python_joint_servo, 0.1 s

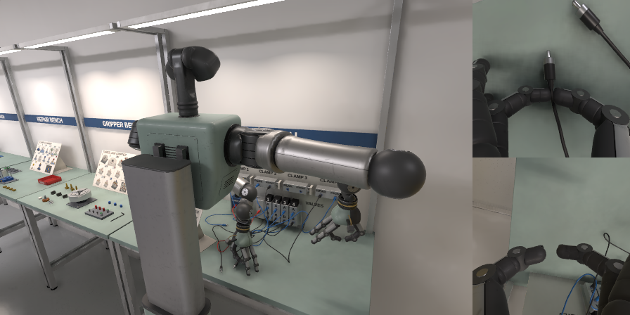R joints 84 112 -99 136 -73 -9 1, 252 -467 221, 8 3 -100, -35 94 0, 11, tips 0 -15 128, 23 103 129, 0 14 130, -23 103 129. L joints 61 -4 -114 93 -69 -17 77, 218 -64 11, -23 2 -97, 34 94 -6, 0, tips 0 10 128, 23 -78 145, 0 -6 130, -23 -82 143. Torso joints 923. Base. Camera -587 -534 793, 83 47 -31, 48 -87 -5
right.servo_j([1.467, 1.953, -1.730, 2.366, -1.278, -0.162, 0.024])
right.gripper.move(0.011)
right.move_thumb(0.000, -0.015, 0.128)
right.move_index(0.023, 0.103, 0.129)
right.move_middle(0.000, 0.014, 0.130)
right.move_ring(-0.023, 0.103, 0.129)
left.servo_j([1.057, -0.063, -1.996, 1.617, -1.199, -0.299, 1.339])
left.gripper.move(0.000)
left.move_thumb(0.000, 0.010, 0.128)
left.move_index(0.023, -0.078, 0.145)
left.move_middle(0.000, -0.006, 0.130)
left.move_ring(-0.023, -0.082, 0.143)
torso.move(0.923)
base.move(0.000, 0.000, 0.000)

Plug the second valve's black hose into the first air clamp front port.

right.servo_j([1.467, 1.955, -1.730, 2.362, -1.277, -0.159, 0.018])
right.move_thumb(0.000, -0.015, 0.129)
right.move_ring(-0.023, 0.102, 0.129)
left.servo_j([1.053, -0.077, -2.001, 1.596, -1.207, -0.292, 1.339])
left.gripper.move(0.002)
left.move_thumb(0.000, 0.014, 0.128)
left.move_index(0.023, -0.095, 0.135)
left.move_middle(0.000, -0.012, 0.130)
left.move_ring(-0.023, -0.095, 0.136)
